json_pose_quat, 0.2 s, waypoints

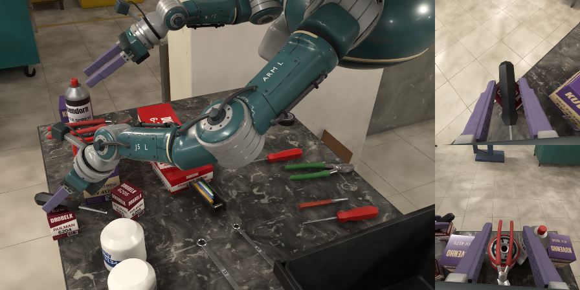R 537 137 241, 65 53 -55, 64 -77 0, 48. L 486 369 85, 67 6 -74, 10 -99 0, 35. Camera -33 851 669, 28 -77 -57, -93 -36 2
{"right": {"position": [0.537, 0.137, 0.241], "rotation": [0.161, -0.827, -0.297, -0.448], "gripper": 0.048}, "left": {"position": [0.486, 0.369, 0.085], "rotation": [0.016, -0.932, -0.047, -0.359], "gripper": 0.035}}

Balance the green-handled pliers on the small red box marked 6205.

{"left": {"position": [0.486, 0.369, 0.093], "gripper": 0.042}}
